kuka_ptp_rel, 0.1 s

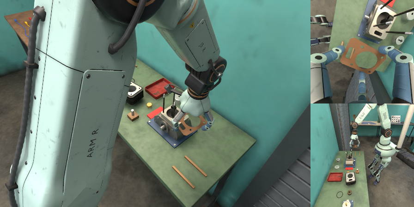R joints 16 14 119 15 35 7, 415 -97 193, 13 7 -99, 81 -58 7, 90, tips 0 -55 147, 45 26 146, -45 26 147. Torso joints 280. Base. Camera -47 -167 712, 66 28 -70, 40 -92 0

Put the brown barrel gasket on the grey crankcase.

PTP_REL {A1 -0.88, A2 -0.05, A3 -1.56, A4 -0.33, A5 1.41, A6 -5.08}
GRIP(75.4)
